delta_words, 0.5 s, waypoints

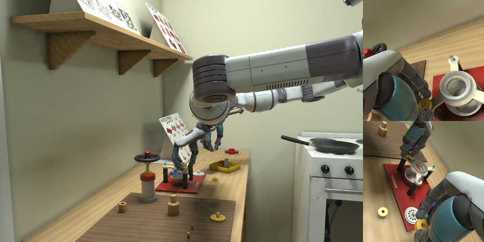R 157 311 1486, 0 100 0, -86 0 -51, 17, tips 21 38 153, 34 76 154, 8 75 154. L 15 343 1251, 0 100 -1, 98 0 21, 18, tips 22 -38 153, 34 -77 154, 9 -76 155. Base. Camera 457, 0 12 99, 100 1 0

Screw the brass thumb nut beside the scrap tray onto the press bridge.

R down 1 tipaway 0 close 15t502512497i499493498m500496498 L left 1 near 1 cw 49 tipright 1 close 16t500486496i499505498m500507497 B500500500
